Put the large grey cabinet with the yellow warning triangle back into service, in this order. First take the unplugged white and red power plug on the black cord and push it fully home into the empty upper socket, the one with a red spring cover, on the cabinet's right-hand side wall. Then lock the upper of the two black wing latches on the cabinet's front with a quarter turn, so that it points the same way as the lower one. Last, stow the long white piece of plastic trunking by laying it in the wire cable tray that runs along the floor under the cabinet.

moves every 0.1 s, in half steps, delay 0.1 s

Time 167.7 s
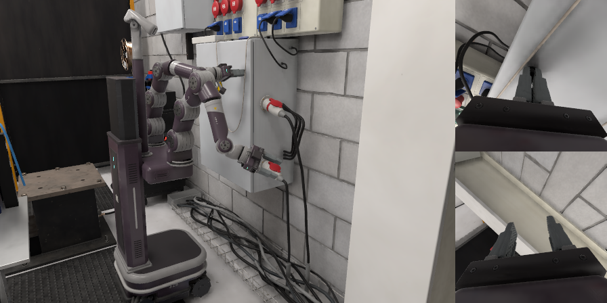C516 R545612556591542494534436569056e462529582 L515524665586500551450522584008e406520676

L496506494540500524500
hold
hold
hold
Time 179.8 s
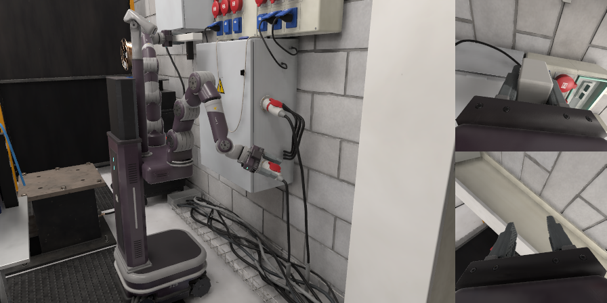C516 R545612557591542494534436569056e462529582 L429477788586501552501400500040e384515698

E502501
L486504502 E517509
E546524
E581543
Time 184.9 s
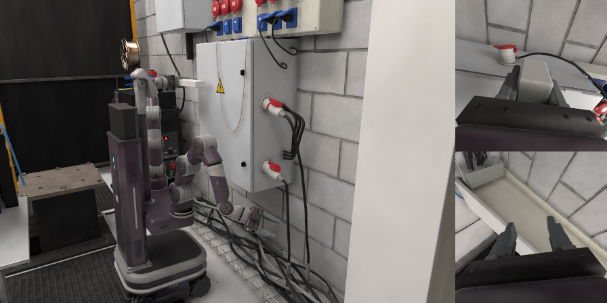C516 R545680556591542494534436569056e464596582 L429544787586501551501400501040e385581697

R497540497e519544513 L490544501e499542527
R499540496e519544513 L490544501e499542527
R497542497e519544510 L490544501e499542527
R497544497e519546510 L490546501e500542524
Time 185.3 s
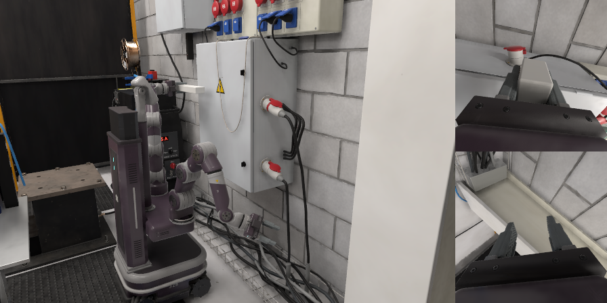C516 R545688556591542494534436569056e464605582 L429553787586501551501400501040e385590698

R497542497e518544511 L490546501e500542524
R500540497e518544511 L491546502e500542524
R499540498e518542511 L491544502e498542525
R497542497e518542511 L490544501e498542525
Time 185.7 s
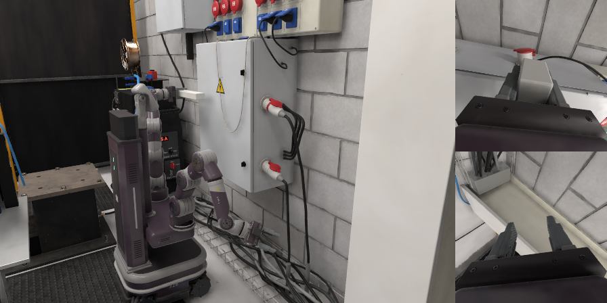C516 R545697556591542494534436569056e464613582 L429561788586501551501400501040e385598698

R497542497e516544510 L492544499e500542524
R497542497e516544510 L492544499e500542524
R499538498e515542511 L493542501e498542525
R499532498e512538514 L490536501e499542530
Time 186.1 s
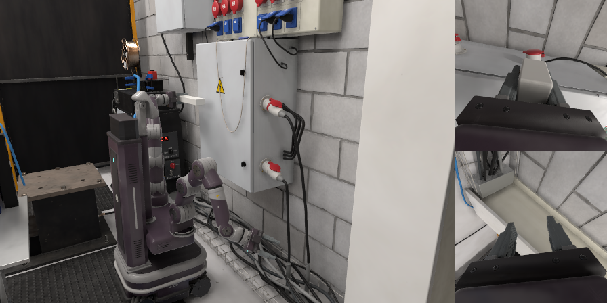C516 R545705556591542494534436569056e464622582 L429570787586501551501400501040e385607698

R497524497e510532515 L490528501e498538531
R497518497e513524512 L490522501499500498500e499526527
R499512496e516514510 L493514501e501514523
hold
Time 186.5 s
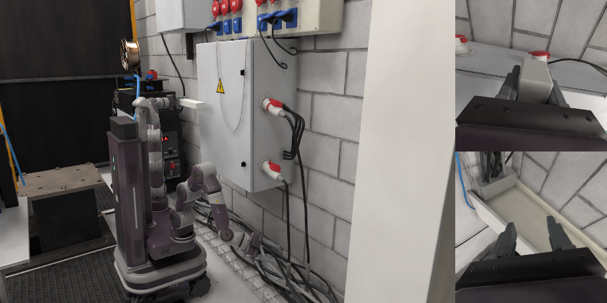C516 R545709556591542494534436569056e463626583 L429573787586501551501400500040e384612699

hold
hold
hold
L488552505497500500500
L485598507497500503500
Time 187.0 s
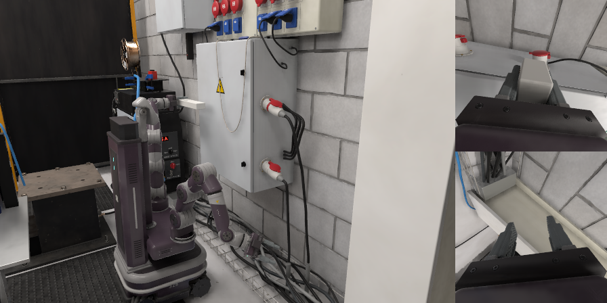C516 R545709556591542494534436569056e463626583 L429574787586501551501400500040e385612697

L487622509495500504500
L488622508494500505500
L488622510493500504500
L488620510493500504500
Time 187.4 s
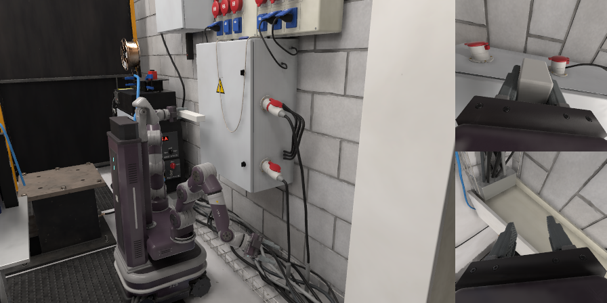C516 R545709556591542494534436569056e463626583 L428598789585503552503400500040e386613691

L488618510491502505500
L489618509492502507500e492496528
Re518502506 L491618505492500507500e492494531
L496620501492500509500
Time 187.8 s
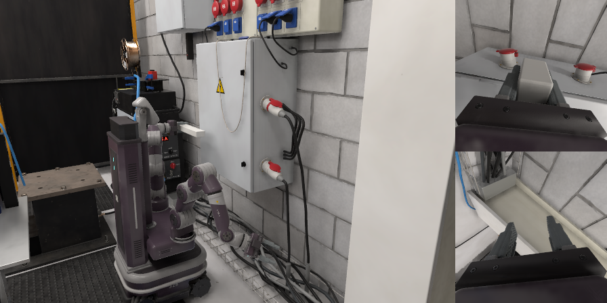C516 R545709556591542494534436569056e464626583 L427622791585507551507400503040e386612692

L499622496489500512500
L501620492486500515500
L502620487486500517500
L505620485484500519500
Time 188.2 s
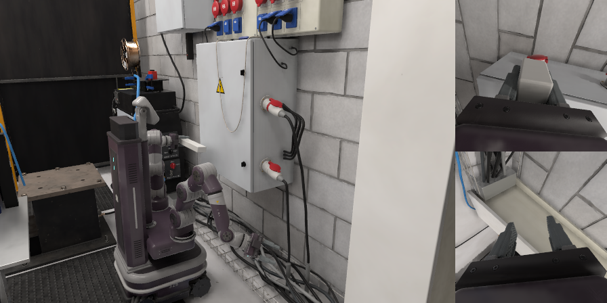C516 R545709556591542494534436569056e464626583 L427647790584519551516402509040e385613695

L507620483484500519500
L507620481483500520500
L506620479484500522500
L507620478484500522500
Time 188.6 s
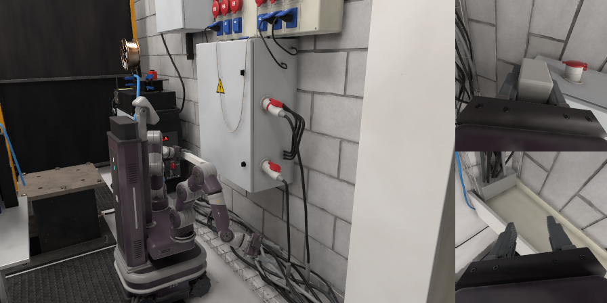C516 R545709556591542494534436569056e464626583 L430672787580535549531407518040e385615699

L509618479483502520500
L509618479483500520500
L513616478484500519500
L519616473484500519500
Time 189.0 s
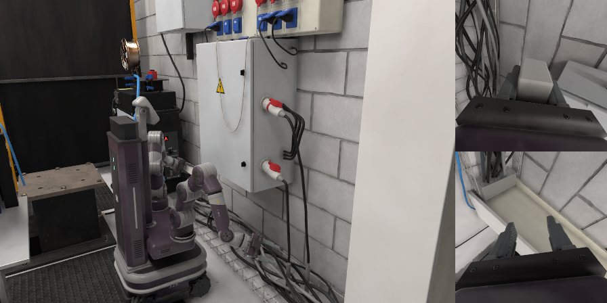C516 R545709556591542494534436569056e464626583 L433696783573552545545415527040e386617708

L526612469484500522500
L534608468484500522500
L541602465483500520500
L545598464484500519500
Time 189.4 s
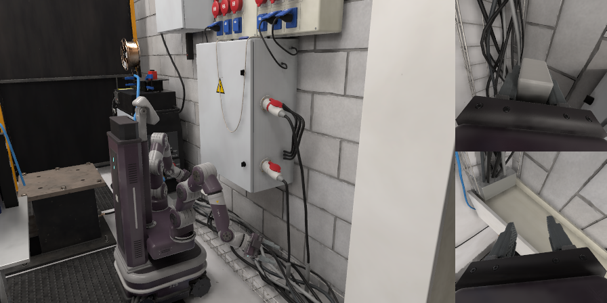C516 R545709556591542494534436569056e464626583 L439720777563567539557426534040e391623717

L550594460484502519500
L554592459484502519500
L557590459486500517500
L557590459486500517500
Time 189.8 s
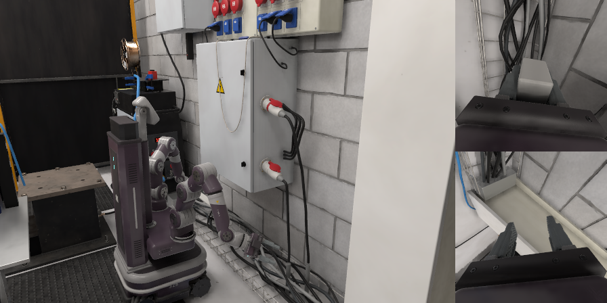C516 R545709556591542494534436569056e464626583 L450740769552580532568439541040e403632723

L556590457486500517500
L554592459486500517500
L548590464487500516500
L540590470488500513500
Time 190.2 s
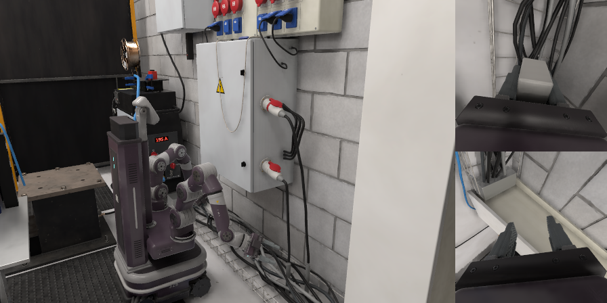C516 R545709556591542494534436569056e464626583 L461760761539589524576454546040e417645725

L531588478489500512500
L524586485491500511500
L516584491492500509500
L510582494494500508500
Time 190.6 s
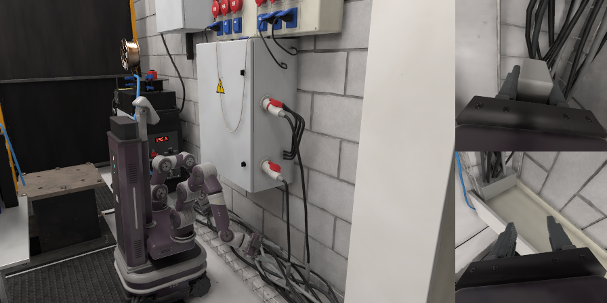C516 R545709556591542494534436569056e464626583 L467778757529594518581466548040e428660729

L510582494492500507500
L509576495492500507500
Re515504511 L505550496495498504500e570548548
Le549524532
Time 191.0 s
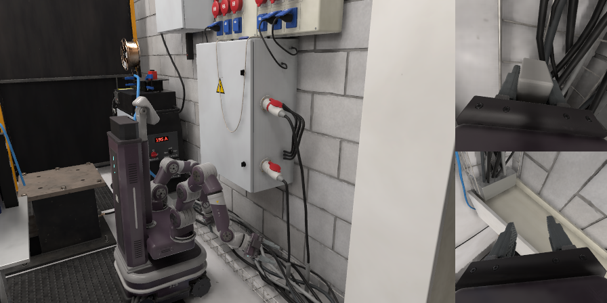C516 R545709556591542494534436569056e464626583 L469795756522597513583475550040e438671735

hold
hold
hold
R499500498
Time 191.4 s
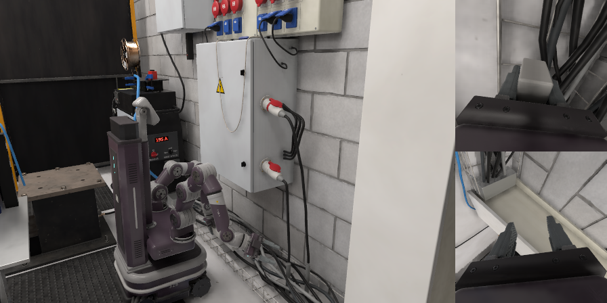C516 R545709556591542494534436569056e463627583 L469795757522597513583475550040e439671736

L499514496499502498500
L499538493498504501500
L498554489495504504500
L495556485494504505500
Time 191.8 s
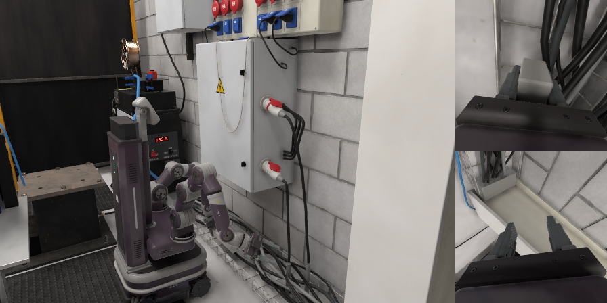C516 R545709556591542494534436569056e463626584 L469798757522597514583474549040e440674737

R497500500 L499508496497500500500
hold
hold
hold
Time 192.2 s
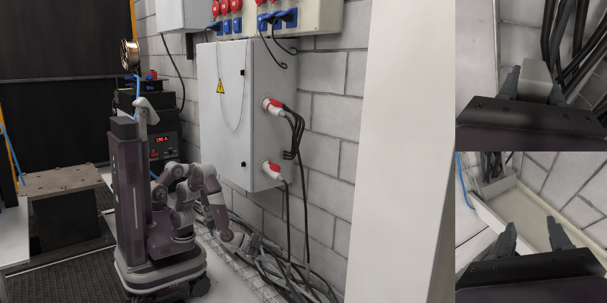C516 R545709556591542494534436569056e463626584 L469799757522597513584475549040e440674737

hold
L504490486498500501500
L513480475498502501500
L523484462498504501500
L526500451498504501500
L526512451497506503500
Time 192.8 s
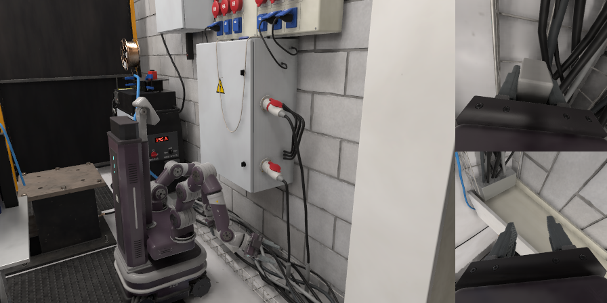C516 R545709557591542494534436569056e463626584 L473797752520597512585477547040e442673732

Re517502507 L524516458497506503500e530538477
Re518502508 L514524470497502503500e521546485
Re517502507 L504526480497500503500e519548494
L498530483e529544506
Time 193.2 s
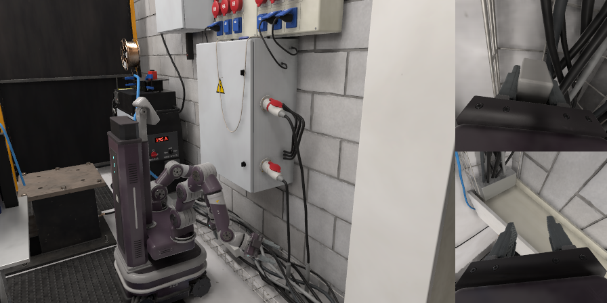C516 R545709556591542494534436569056e463626584 L477801747518598510587480546040e443678727

L501526489497500503500e529540509
L499516490e521534506
L499506493e513526502
Le508522503
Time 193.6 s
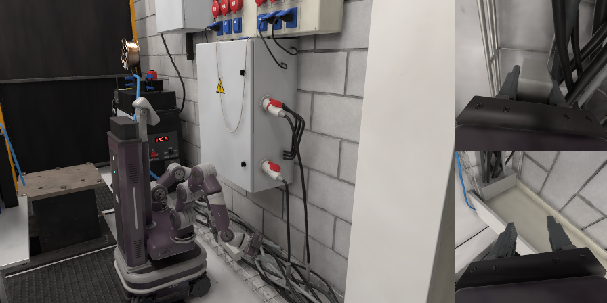C516 R545709556591542494534436569056e463626584 L477805745516598509587482546040e446681728

hold
L500498497
L500500497
L497510497498500501500
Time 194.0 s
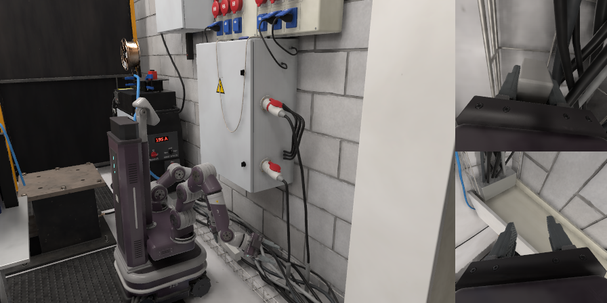C516 R545709556591542494534436569056e463626584 L477805745516598509587482546040e446681728

L497520497497500503500
L496524495497500505500
L496524495
L496524498498500504500
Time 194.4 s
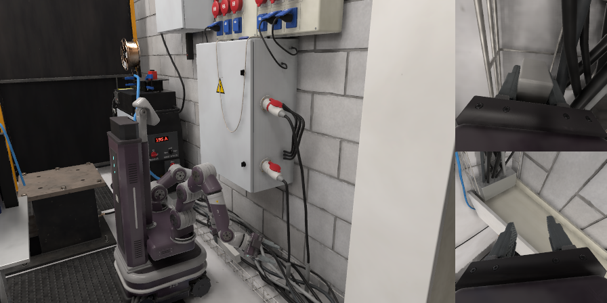C516 R545709557591542494534436569056e463626584 L477810745512599507588486546040e447685729

L496524498497500503500
L497520500497500503500
L496518498
L499516498498500501500
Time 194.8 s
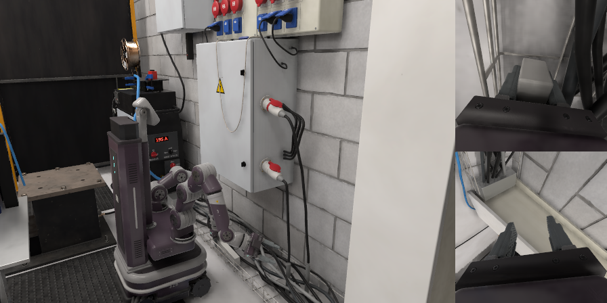C516 R545709557591542494534436569056e463626584 L476815745510599505588489546040e448690729

L497514497498500501500
L499508498
hold
hold
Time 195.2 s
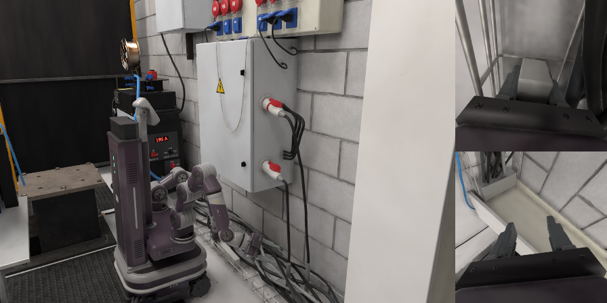C516 R545709557591542494534436569056e463626584 L476817745509599505588490546040e448692729

hold
hold
hold
L500498497
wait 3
L499504498498500501500
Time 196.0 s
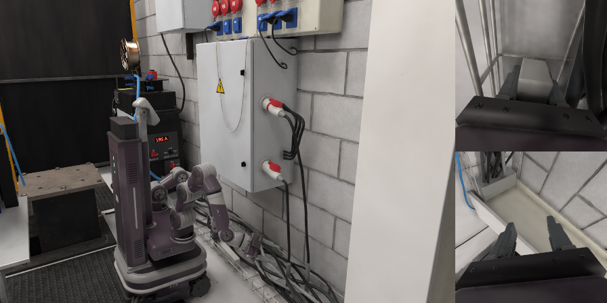C516 R545709557591542494534436569056e463626584 L476817745509599505588490546040e448692729

L499506498
L499506498
L500500500
hold
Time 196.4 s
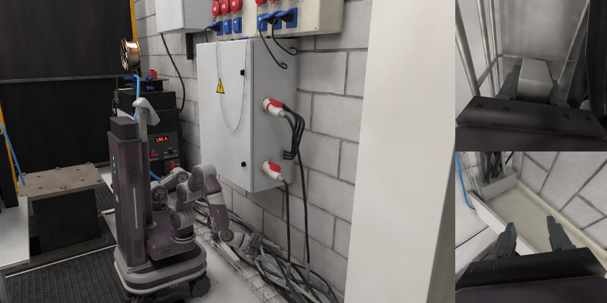C516 R545709557591542494534436569056e463626584 L476818745508600505588491546040e449693729

hold
L500500500500500500515
L500500500500500500511
hold
hold
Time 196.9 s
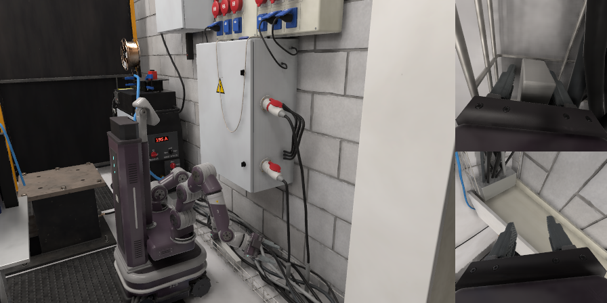C516 R545709557591542494534436569056e463626584 L477818745508600505588491546051e449693729

hold
hold
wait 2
Le514520507
Le520518511
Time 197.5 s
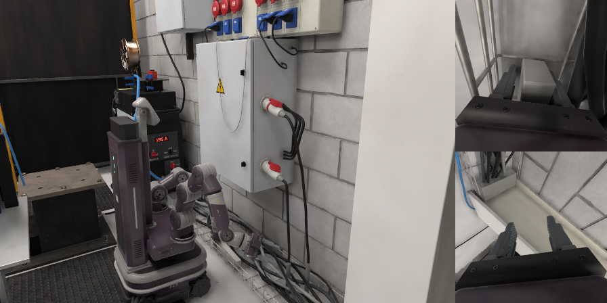C516 R545709557591542494534436569056e463626584 L477818745508600505588491546051e449693730

Le522518513
hold
L497494500e515514508
L498472501503500497500
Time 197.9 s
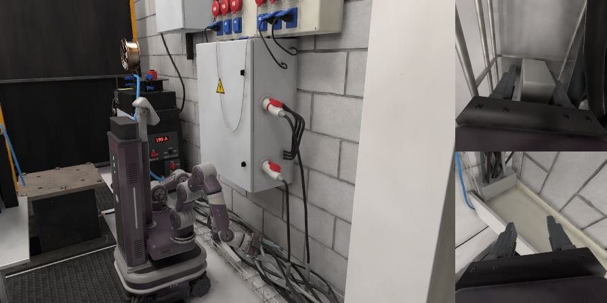C516 R545709557591542494534436569056e463626584 L477818745508600505588491546051e453691732

L499450498503500495500
L500438497503500495500
L497436497503500495500
L492434497505500493500
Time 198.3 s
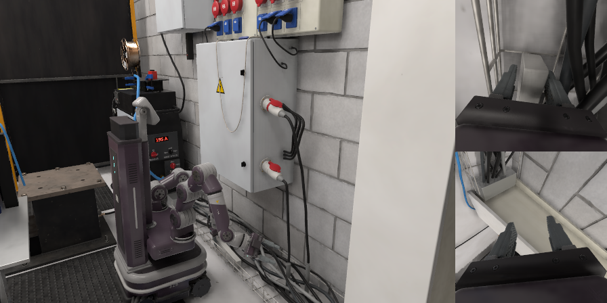C516 R545709556591542494534436569056e463626583 L477807745512599506588487546051e451679731

L485432492506498489500
L473430484510496484500
L459428477513496481500
L452424478511496480500
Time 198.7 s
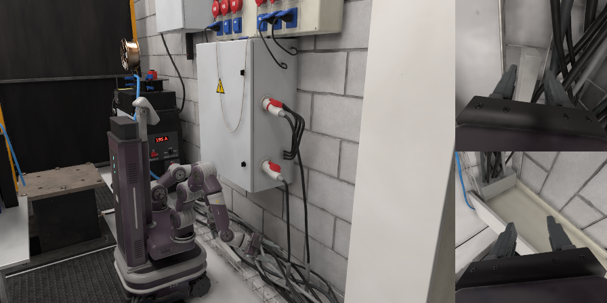C516 R545709556591542494534436569056e463626583 L473792743521597512585476546051e446664728

L452420481511496482500
L450418482510496484500
Re515504511 L450416482508496485500e468442488
L450414482508496485500
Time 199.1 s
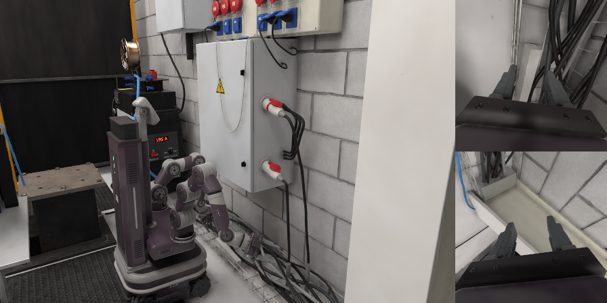C516 R545709556591542494534436569056e463626584 L463775739533592520580461546051e438649725

L456422483508498488500
L471456488505498493500
L489488496
R499500498 L497502500500500500500
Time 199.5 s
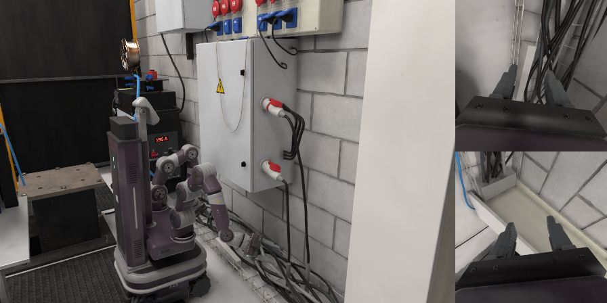C516 R545709556591542494534436569056e463626584 L455762736539589525576454546051e431640721

hold
E498498
E485482
E463453
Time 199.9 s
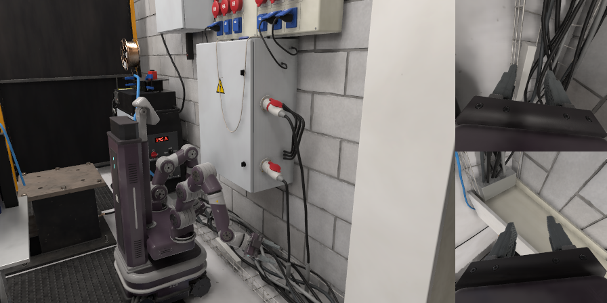C516 R545709557591542494534436569056e463626584 L455762737539589524576454546051e431640721

E435418
E410387
E393366
E387358
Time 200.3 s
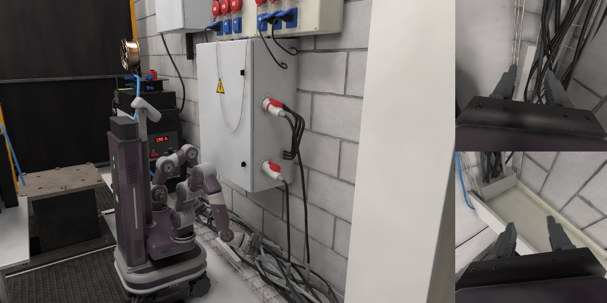C516 R545709557591542494534436569056e463626584 L455762737539589525576454546051e431640721

E393365
E409387
E436420
hold
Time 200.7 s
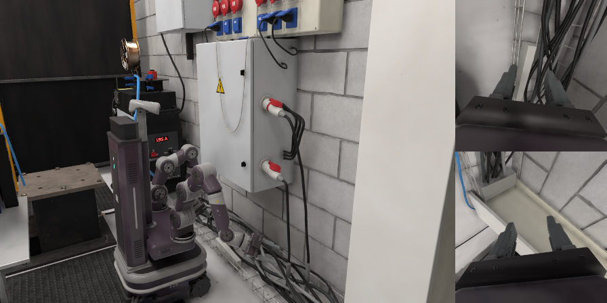C516 R545709557591542494534436569056e463626584 L455762737539589525576454546051e431640721

hold
hold
hold
hold
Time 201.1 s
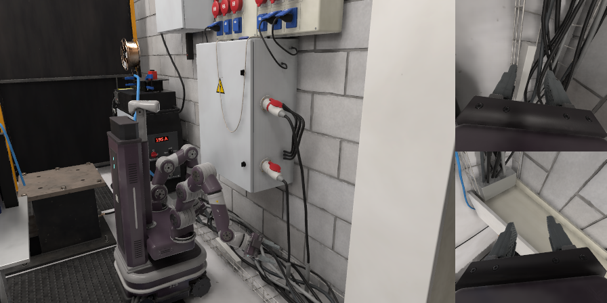C516 R545709557591542494534436569056e463626584 L455762737539589525576454546051e431640721

hold
hold
hold
hold
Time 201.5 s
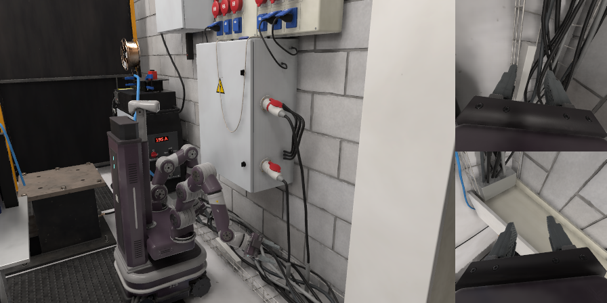C516 R545709557591542494534436569056e463626584 L455762737539589525576454546051e431640721

hold
hold
hold
hold
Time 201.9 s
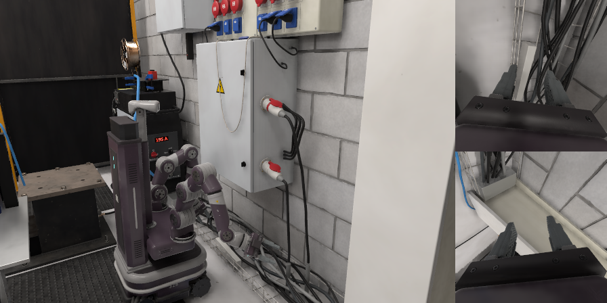C516 R545709557591542494534436569056e463626584 L455762737539589525576454546051e431640721

done
